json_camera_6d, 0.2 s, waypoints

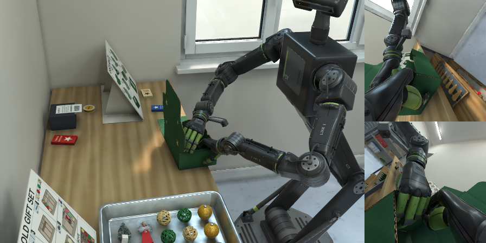R 31 114 1605, -39 91 -13, 0 -14 -99, 2, tips 14 42 122, 21 58 125, 3 60 125, -12 52 121, -27 54 109. L 91 157 1637, -48 72 50, 13 63 -77, 3, tips 12 -42 121, 16 -60 124, 3 -60 124, -13 -59 122, -27 -61 109. Base. Camera 1791, 2 -86 -51
{"right": {"position": [0.031, 0.114, 1.605], "rotation": [0.919, 0.390, -0.053, 0.003, -0.143, -0.990], "gripper": 0.002, "thumb": [0.014, 0.042, 0.122], "index": [0.021, 0.058, 0.125], "middle": [0.003, 0.060, 0.125], "ring": [-0.012, 0.052, 0.121], "little": [-0.027, 0.054, 0.109]}, "left": {"position": [0.091, 0.157, 1.637], "rotation": [0.865, 0.309, 0.395, 0.127, 0.626, -0.769], "gripper": 0.003, "thumb": [0.012, -0.042, 0.121], "index": [0.016, -0.060, 0.124], "middle": [0.003, -0.060, 0.124], "ring": [-0.013, -0.059, 0.122], "little": [-0.027, -0.061, 0.109]}, "base": [0.000, 0.000, 0.000]}

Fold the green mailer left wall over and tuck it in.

{"right": {"position": [0.030, 0.124, 1.614], "rotation": [0.922, 0.384, -0.051, -0.007, -0.114, -0.993], "gripper": 0.000, "thumb": [0.020, 0.072, 0.105], "index": [0.019, 0.036, 0.115], "middle": [0.005, 0.046, 0.120], "ring": [-0.012, 0.052, 0.121], "little": [-0.027, 0.054, 0.109]}, "left": {"position": [0.090, 0.164, 1.640], "rotation": [0.870, 0.302, 0.390, 0.129, 0.625, -0.770], "gripper": 0.000, "thumb": [0.019, -0.070, 0.106], "index": [0.020, -0.038, 0.114], "middle": [0.005, -0.053, 0.120], "ring": [-0.012, -0.053, 0.120], "little": [-0.029, -0.059, 0.109]}, "base": [0.000, 0.000, 0.000]}
